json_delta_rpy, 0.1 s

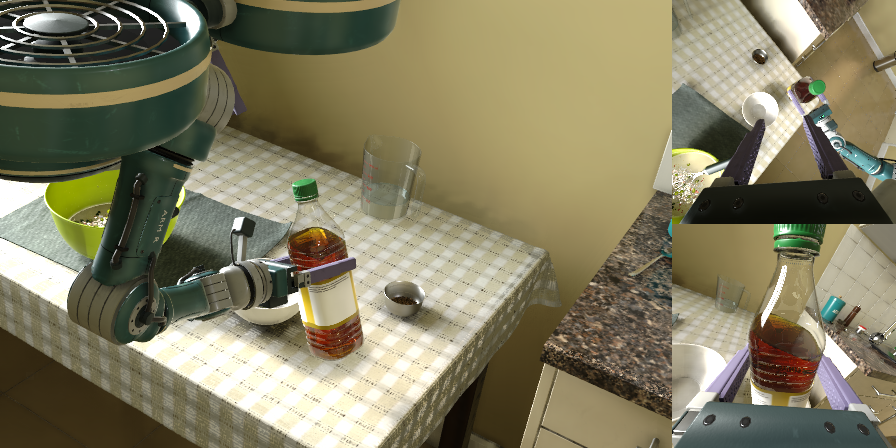R 324 -225 189, 96 -24 -13, -19 -92 35, 76. L 335 -24 377, 6 -57 -82, -59 -68 43, 56. Camera -638 -774 924, 75 42 -52, 54 -84 10

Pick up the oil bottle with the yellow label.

{"right": {"position": {"x": 3.6, "y": 6.7, "z": 1.4}, "rotation": {"roll": -3.0, "pitch": 0.8, "yaw": 2.1}, "grip": 0.82}, "left": {"position": {"x": -2.6, "y": -10.5, "z": -3.3}, "rotation": {"roll": -0.1, "pitch": 0.3, "yaw": -0.2}}}
